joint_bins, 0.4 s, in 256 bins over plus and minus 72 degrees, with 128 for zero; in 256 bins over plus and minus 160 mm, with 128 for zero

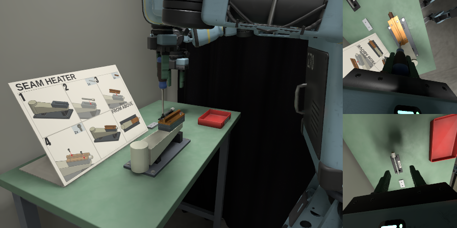R joints 103 36 -111 60 -77 78 -62, 579 -338 1010, -1 0 -100, -99 10 1, 52. L joints 103 6 -88 69 -86 94 -73, 501 -6 1114, 1 0 -100, -69 72 -1, 29. Torso joints 519. Base. Camera 206 681 1239, 34 -88 -33, -93 -36 1

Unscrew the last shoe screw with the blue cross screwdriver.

128 128 128 128 128 128 128 121 127 127 129 126 126 129 44 0 128 128 128 128
